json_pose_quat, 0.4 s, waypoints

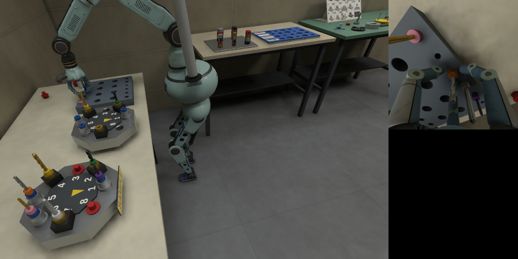R 505 165 915, 0 0 -100, 50 -86 0, 31, tips 0 -24 146, 20 11 146, -20 12 146. Base. Camera -39 1194 1437, -3 -77 -63, -100 8 -5
{"arm": {"position": [0.505, 0.165, 0.915], "rotation": [0.001, -0.965, -0.261, 0.002], "gripper": 0.031, "thumb": [0.000, -0.024, 0.146], "index": [0.020, 0.011, 0.146], "middle": [-0.020, 0.012, 0.146]}, "base": [0.000, 0.000, 0.000]}

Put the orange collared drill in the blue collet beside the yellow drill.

{"arm": {"rotation": [0.002, -0.965, -0.261, 0.001], "gripper": 0.022, "thumb": [0.000, -0.019, 0.146], "index": [0.017, 0.009, 0.146], "middle": [-0.016, 0.010, 0.146]}}
